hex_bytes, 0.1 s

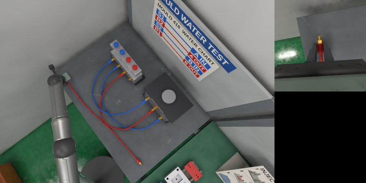R -476 1101 310, -17 93 33, 84 -4 53, 17. Camera 1137, 1 98 20, 100 -1 0

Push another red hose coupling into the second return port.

8068577D97DC8108CDFF1
